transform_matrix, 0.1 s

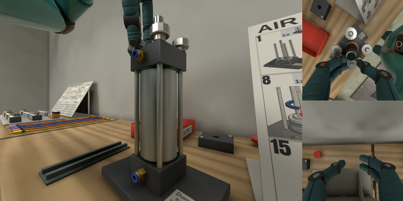R 574 -278 265, 34 0 -94, 1 -100 1, 33, tips 0 -26 145, 12 24 146, -12 24 146. L 301 166 218, 0 0 -100, -88 -48 0, 13, tips 0 16 145, 12 -13 145, -12 -15 146. Base. Head 34 0. Camera 169 51 128, 82 57 0, 57 -82 0
right matrix: 0.941 0.006 0.339 0.574 0.008 -1.000 -0.004 -0.278 0.339 0.006 -0.941 0.265; gripper: 0.033; thumb: 0.000 -0.026 0.145; index: 0.012 0.024 0.146; middle: -0.012 0.024 0.146
left matrix: 0.475 -0.880 0.001 0.301 -0.880 -0.475 -0.004 0.166 0.004 0.001 -1.000 0.218; gripper: 0.013; thumb: 0.000 0.016 0.145; index: 0.012 -0.013 0.145; middle: -0.012 -0.015 0.146
base: 0.000 0.000 0.000
head: 0.601 0.000

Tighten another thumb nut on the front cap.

right matrix: 0.941 0.006 0.339 0.575 0.008 -1.000 -0.004 -0.278 0.339 0.007 -0.941 0.265
left matrix: 0.312 -0.950 0.000 0.302 -0.950 -0.312 -0.003 0.168 0.003 0.001 -1.000 0.219; gripper: 0.000; thumb: 0.000 -0.008 0.133; index: 0.012 0.003 0.139; middle: -0.012 0.004 0.138
